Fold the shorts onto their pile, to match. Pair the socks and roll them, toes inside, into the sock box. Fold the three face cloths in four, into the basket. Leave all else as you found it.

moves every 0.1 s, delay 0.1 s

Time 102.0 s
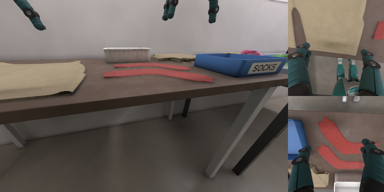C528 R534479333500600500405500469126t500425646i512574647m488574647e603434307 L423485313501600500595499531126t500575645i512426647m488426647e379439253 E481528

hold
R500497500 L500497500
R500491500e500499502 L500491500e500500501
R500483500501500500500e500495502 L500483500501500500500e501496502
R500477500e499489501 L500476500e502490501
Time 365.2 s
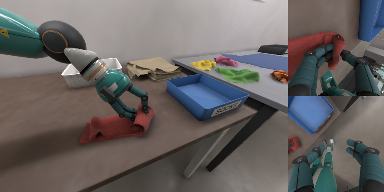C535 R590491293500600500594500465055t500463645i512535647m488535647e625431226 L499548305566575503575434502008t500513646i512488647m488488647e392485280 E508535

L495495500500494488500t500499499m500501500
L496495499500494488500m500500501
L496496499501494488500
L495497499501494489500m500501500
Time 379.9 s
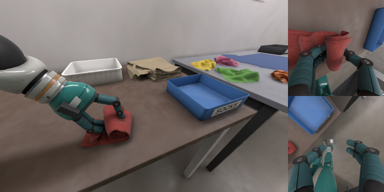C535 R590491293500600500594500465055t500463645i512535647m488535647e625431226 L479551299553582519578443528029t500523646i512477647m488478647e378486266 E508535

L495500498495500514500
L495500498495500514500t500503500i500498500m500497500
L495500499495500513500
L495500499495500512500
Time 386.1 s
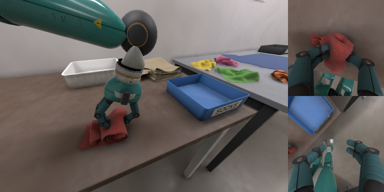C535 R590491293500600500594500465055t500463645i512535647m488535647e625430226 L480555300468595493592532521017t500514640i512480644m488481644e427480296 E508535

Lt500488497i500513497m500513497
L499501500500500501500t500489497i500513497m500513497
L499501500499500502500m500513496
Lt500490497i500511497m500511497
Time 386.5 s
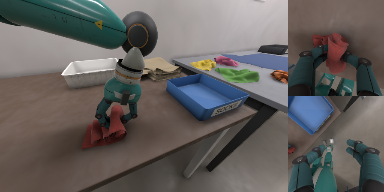C535 R590491293500600500594500465055t500463645i512535647m488535647e625430226 L480555300466594492592534521013t500513642i512483645m488483645e428480296 E508535

L499502499500500500500t500493498i500509498m500509498
Lt500496499i500506499m500506499
Lt500498500i500505499m500505499
Lt500500501i500503500m500503500
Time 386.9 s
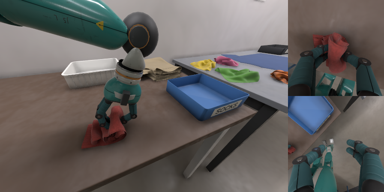C535 R590491293500600500594500465055t500463645i512535647m488535647e625430226 L480555300466594493592535521015t500514643i512483646m488482646e428480296 E508535

Lt500501501i500502500m500502500
Lt500501501m500502500
Lt500501501i500502500m500502500
Li500501500m500501500
Lt500501500
L498501500501500495500
L497499499502500489500t500501500
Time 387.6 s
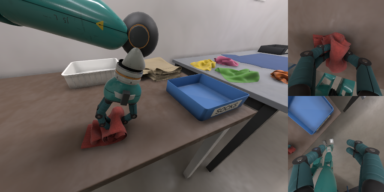C535 R590491293500600500594500465055t500463645i512535647m488535647e625430226 L480555299467594493592534521019t500518645i512482646m488482646e426479296 E508535

L495498498503500485500i500500501
L495498498504500483500i500501500
L495498498504500483500t500494498i500504499m500505499
L496498498504500483500t500488496i500508497m500509497
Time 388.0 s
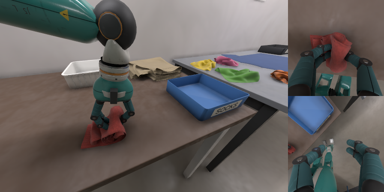C535 R590491293500600500594500465055t500463645i512535647m488535647e625430226 L478554299488599498597512522021t500520645i512482646m488482646e411478292 E508535

L496497499503500483500t500482493i500513495m500513495
L496497499503500483500t500483493m500513495
L495498498504499483500t500486494m500511496
L495498498504499484500t500488495i500509497m500510497
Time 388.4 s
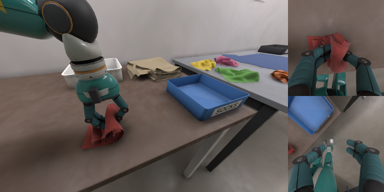C535 R590491293500600500594500465055t500463645i512535647m488535647e625430226 L477553299512599503597487522012t500515644i512486645m488486645e396479284 E508535

L495498498504500484500t500489496i500508498m500508498
L495498498504500484500t500490496i500507498
L495499498503499484500t500491496i500506498m500507498
L495499498503499483500t500491497i500505499m500506498
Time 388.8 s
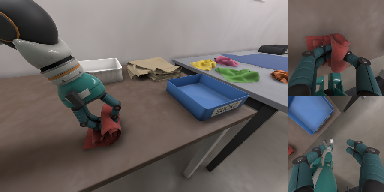C535 R590491293500600500594500465055t500463645i512535647m488535647e625430226 L475552298535593509591464521013t500516645i512486645m488486645e383479274 E508535

L495498498504499483500t500493497i500504499m500505498
L495498497504499484500t500493498m500504499
L495499498504500484500t500494498i500503499
L494501498504500484500m500503499
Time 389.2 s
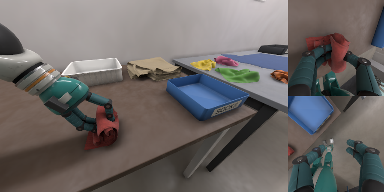C535 R590491293500600500594500465055t500463645i512535647m488535647e625430226 L474551298556582514579442519014t500517645i512486645m488486646e373478264 E508535

L493502498504499484500t500495498i500502500e487495482
L494502497504499484500m500503499
L495501497503500485500t500496499i500502500m500502500e492498488
L495501499503499487500i500502500e493507485
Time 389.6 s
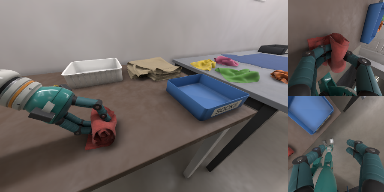C535 R590491293500600500594500465055t500463645i512535647m488535647e625430226 L471551297573566518564424516014t500517645i512485646m488485646e369476257 E508535

L495502501504499489500t500497499e492521477
L496502499504500488500i500501500e491535467
L497503497503500487500t500498499m500502500e493544460
L497501499503499490500m500501500
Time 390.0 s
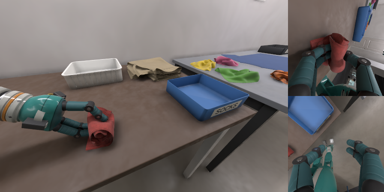C535 R590492293500600500594500465055t500463645i512535647m488535647e625431226 L469552296584551521549414513015t500517646i512485646m488485646e365489245 E508535

L497499500502499495500
L499500500501500498500t500498500i500501500
L501500500i500499500
Lm500501500
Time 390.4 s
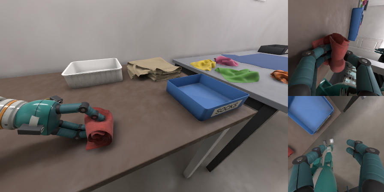C535 R590491293500600500594500465055t500463645i512535647m488535647e625430226 L468551297587544523542410511016t500518646i512485647m488485647e365494240 E508535

Li500501500
Li500501500
Lt500498499
L501498500500500501500
L501495500500499501500
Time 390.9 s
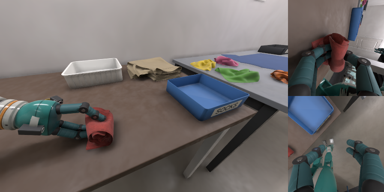C535 R590491293500600500594500465055t500463645i512535647m488535647e625430226 L469551296587544523543410511017t500518646i512484647m488484647e365493240 E508535

L502491501499499502500m500501500
L504488501499499502500m500502499
L504485503500499502500m500501500
L505483502499499501500m500502499
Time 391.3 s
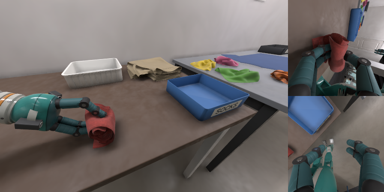C535 R590491293500600500594500465055t500463645i512535647m488535647e625430226 L470546297585547524545412512017t500518646i512484647m488484647e364486245 E508535

L506482503499499502500t500495498i500504499m500504499
L507483503t500491497i500506498m500507498
L508484503500500502500t500488496i500509497m500509497
L509486503499499502500t500489496m500509497
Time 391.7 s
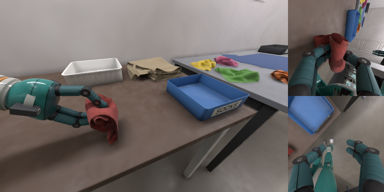C535 R590491293500600500594500465055t500463645i512535647m488535647e625430226 L473539298583549525547413514013t500516645i512486646m488486647e366474253 E508535

L510488505m500508497
L512490505499500501500t500492497i500506498m500507498
L516490506499500501500t500493497i500505498m500506498
L521490509499499502500t500494498i500504499
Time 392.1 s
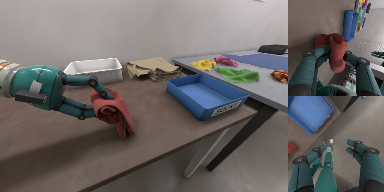C535 R590491293500600500594500465055t500463645i512535647m488535647e625430226 L479534300582551525549414515012t500515645i512486646m488486647e373462264 E508535

L525490512t500495498m500505498
L529490515500499503500
L534490516i500504499m500504499
L538490518500499503500
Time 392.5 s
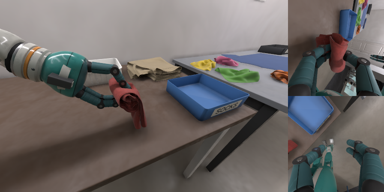C535 R590491293500600500594500465055t500463645i512535647m488535647e625430226 L491529306581553526551415516013t500516645i512486647m488486647e388450279 E508535

L540492518499499503500
L540492518499499502500t500495498
L540494518499499502500i500503499
L538496517500499502500
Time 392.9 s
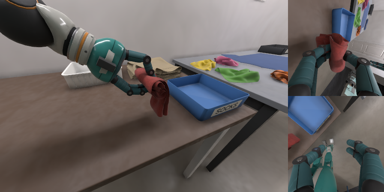C535 R590491293500600500594500465055t500463645i512535647m488535647e625430226 L509526314578556526553417518014t500516645i512486647m488486647e409442290 E508535

L538497516500499502500
L537499516
L537500516500500501500
L537501517500499502500
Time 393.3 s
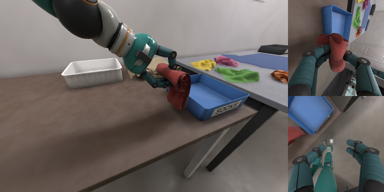C535 R590491293500600500594500465055t500463645i512535647m488535647e625430226 L525526320577558526555419518014t500516645i512485647m488485647e426441294 E508535

L539501517
L539502517499499501500
L537503516499499501500
L534503516
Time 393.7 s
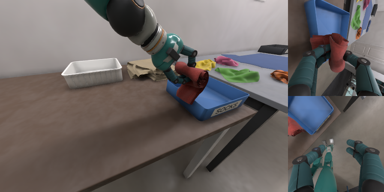C535 R590491293500600500594500465055t500463645i512535647m488535647e625430226 L542526327576560526556420520014t500516645i512485647m488485647e444443296 E508535

L531503514500500502500
L527503512
L524503510500499501500
L519507508
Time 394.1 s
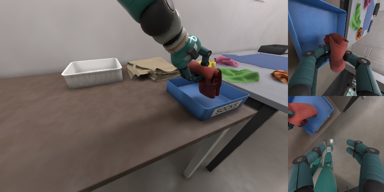C535 R590491293500600500594500465055t500463645i512535647m488535647e625430226 L555528332574562526558421521014t500516645i512485647m488485647e456446295 E508535

L515510507
L513514506
L513517505
L512517504
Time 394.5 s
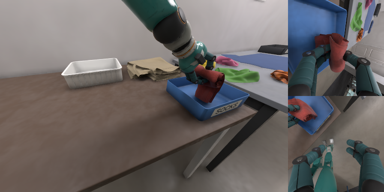C535 R590491293500600500594500465055t500463645i512535647m488535647e625430226 L561534335574562526558421521014t500516645i512485647m488485647e462454294 E508535

L510516504
L506512503
L504508501
hold
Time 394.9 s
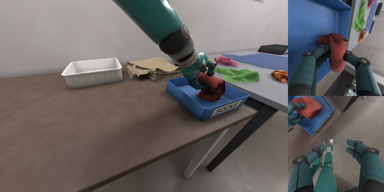C535 R590491293500600500594500465055t500463645i512535647m488535647e625430226 L564539336574562527558421521014t500516645i512485647m488485647e465460294 E508535

hold
hold
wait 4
L502501499
L504501498501499499500
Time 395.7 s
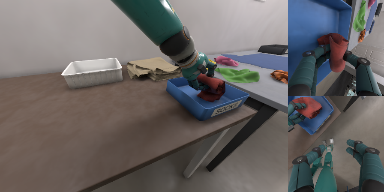C535 R590491293500600500594500465055t500463645i512535647m488535647e625430226 L565539336574562527558421521014t500516645i512485647m488485647e466461294 E508535

L508503496501499498500
L510504496501499498500
L512505495501498498500
L513505495
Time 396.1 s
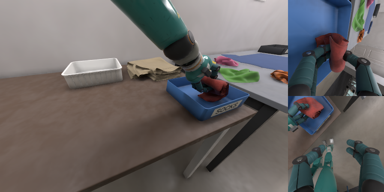C535 R590491293500600500594500465055t500463645i512535647m488535647e625430226 L569541334575559529555419521014t500516645i512485647m488485647e469463292 E508535

L513505497500499499500
L512506498500499498500
L512507500501499498500
L512507502501499498500
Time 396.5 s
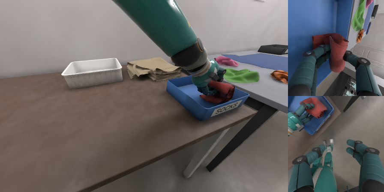C535 R590491293500600500594500465055t500463645i512535647m488535647e625430226 L574543333576557530553418521014t500516645i512485647m488485647e473467290 E508535

L513508503501499498500
L513510504501500498500
L513511504501500498500
L513510505501499498500
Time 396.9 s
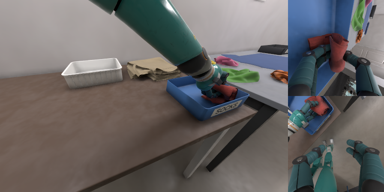C535 R590491293500600500594500465055t500463645i512535647m488535647e625430226 L580547335578555531551416521014t500516645i512485647m488485647e477477287 E508535

L513508504501499498500
L511508503501500498500
L507506502501500498500
L504505502501499498500
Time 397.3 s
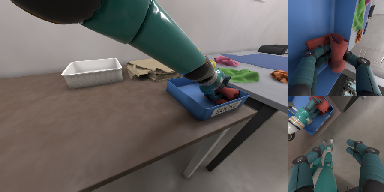C535 R590491293500600500594500465055t500463645i512535647m488535647e625430226 L584550337579552532548415520013t500516645i512486647m488486647e481486282 E508535

hold
Li500504499
Lt500494498
Lm500504498
L501500500500500501500
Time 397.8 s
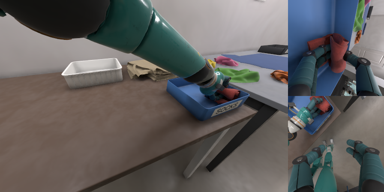C535 R590491293500600500594500465055t500463645i512535647m488535647e625430226 L584551337579551533547414520013t500517645i512487646m488486647e482488281 E508535

L500500499498500503500t500495498i500502499m500503499
L498500499497500506500t500500499i500498500m500498500
L496501499497500508500t500502500i500496500m500496500
L496500499497500508500t500503500i500494500m500495500
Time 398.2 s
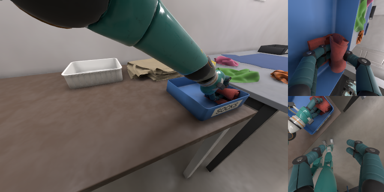C535 R590491293500600500594500465055t500463645i512535647m488535647e625430226 L584551336576557532552418522016t500518645i512485646m488485647e484483281 E508535

L496500499496500508500t500504500i500494500m500494500
L496500499496500508500t500505500i500495500m500494500
L496500499497500507500t500505500i500495501m500496500
L496499499497500507500t500505500i500494501m500496500
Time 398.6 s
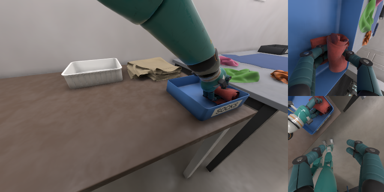C535 R590491293500600500594500465055t500463645i512535647m488535647e625430226 L582551336569567529561425526027t500523646i512480646m488479646e488478280 E508535

L496499499498500506500i500496500
L495499499498500505500t500504499i500495500m500495500
L495499498498500505500t500503499i500497500m500497500
L495499498498500504500t500505499i500496500m500496500
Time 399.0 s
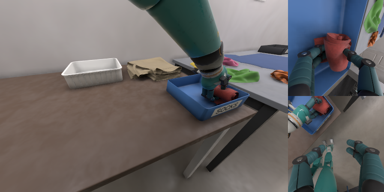C535 R590491293500600500594500465055t500463645i512535647m488535647e625430226 L580551335563573526567432528036t500528645i512475647m488475646e490475279 E508535

L495499498498500504500
L494499498498499504500t500502501i500496500m500496500
L495499498499500504500t500500501
L495498498499500504500t500501501i500496500m500496500
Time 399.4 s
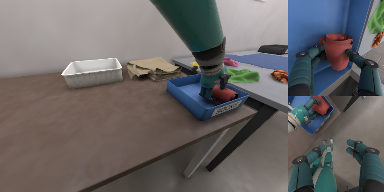C535 R590491293500600500594500465055t500463645i512535647m488535647e625430226 L578551334559577525571437530044t500532645i512471647m488472647e490472279 E508535

L494493497499500501500
L493487497501500498500t500502500i500497500m500497500
L492483497502500496500
L491483496501500496500t500503500i500497500m500497500
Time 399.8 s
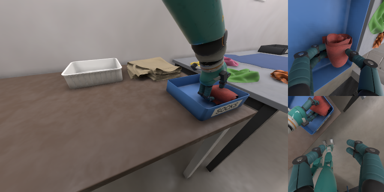C535 R590491293500600500594500465055t500463645i512535647m488535647e625430226 L575547333558577525571436530048t500533646i512468647m488468647e487462282 E508535

L491483496501500496500m500497500
L492485496501500497500
L496491498
L499497500
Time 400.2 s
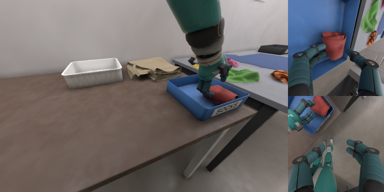C535 R590491293500600500594500465055t500463645i512535647m488535647e625430226 L572540331562574527568432529053t500536646i512466647m488466646e483453285 E508535

hold
L500500500
hold
L500499500i500499500
L498495499500501501500
L494488498499502503500
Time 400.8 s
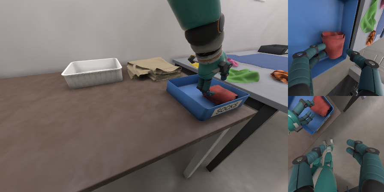C535 R590491293500600500594500465055t500463645i512535647m488535647e625430226 L571539331562574526568433529053t500536646i512466647m488465646e483452285 E508535

L490479497498503504500
L486473496498502503500t500501500i500499500m500499500
L483469495498502503500
L480468494498503504500
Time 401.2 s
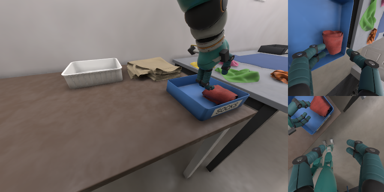C535 R590491293500600500594500465055t500463645i512535647m488535647e625430226 L567530330559577523572436528054t500536646i512465647m488465646e478440285 E508535

L479469494499503504500
L478474494499502504500
L477479494498503505500e480478500
L475483495498504506500
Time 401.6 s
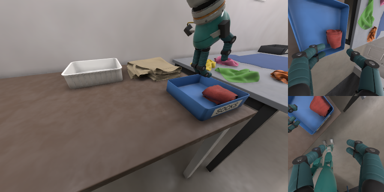C535 R590491293500600500594500465055t500463645i512535647m488535647e625430226 L557518327555581520577441526055t500536646i512465646m488465646e470428284 E508535

L472485496498505506500
L468484496499505506500
L465485496499505506500
L463487496498505507500
